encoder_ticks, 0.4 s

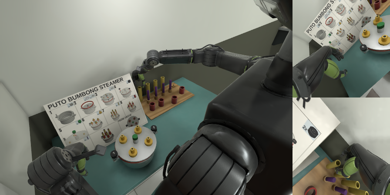R joints 79 26 -82 74 56 -61 42, 645 -102 960, 0 0 -100, 98 19 0, 26, tips 15 19 124, 15 75 126, 6 43 74, -10 40 66, -22 39 59. L joints 9 25 33 127 50 -112 -21, 369 369 972, 0 0 -100, -93 36 0, 41, tips 15 -19 124, 23 -75 125, 6 -75 125, -10 -40 66, -22 -39 60. Torso joints 453. Base. Camera 11 356 1470, 61 -49 -62, -66 -75 -6
2948,2342,1115,2887,2683,1356,2530,26,15,19,124,15,75,126,6,43,74,-10,40,66,-22,39,59,2155,2335,2425,3489,2617,768,1811,41,15,-19,124,23,-75,125,6,-75,125,-10,-40,66,-22,-39,60,453,0,0,2048

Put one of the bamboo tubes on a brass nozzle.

2921,2344,1108,2880,2662,1382,2535,26,15,19,124,15,75,126,6,43,75,-10,40,66,-21,39,59,2144,2329,2426,3487,2611,780,1801,41,15,-19,124,23,-74,125,6,-75,125,-10,-40,66,-21,-39,60,460,0,0,2048
